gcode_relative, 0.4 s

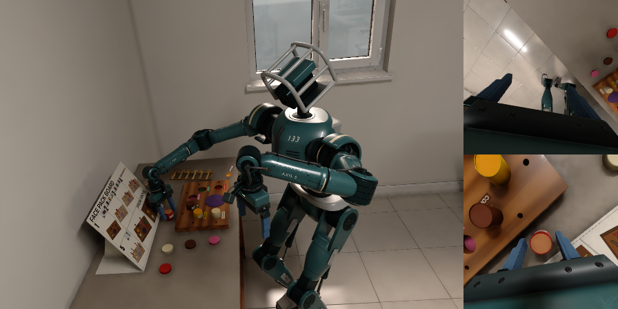R 539 -322 34, -13 23 -96, 87 49 0, 58. L 470 299 351, 0 0 -100, 0 -100 0, 110. Base. Camera 892 992 1017, -42 -77 -47, -85 51 -9

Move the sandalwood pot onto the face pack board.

T1 G91 G1 X0.2 Y-0.7 Z-0.5 A-0.5 B0.0 C0.0 S32.0
